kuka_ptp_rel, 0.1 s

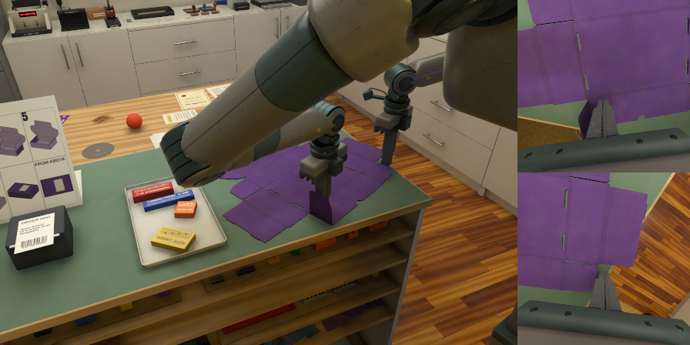R joints 43 45 -80 107 -130 77 -129, 485 -242 12, 1 0 -100, 21 -98 1, 0. L joints 45 27 -89 110 -137 82 -83, 426 59 15, 2 -6 -100, 21 -97 7, 0. Torso joints 932. Base. Camera -184 626 662, 71 -44 -55, -54 -84 -3

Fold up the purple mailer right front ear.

R: PTP_REL {A1 0.03, A2 -0.32, A3 -0.06, A4 0.07, A5 -0.11, A6 0.24, A7 0.32}
R: GRIP(5.0)
L: GRIP(5.0)
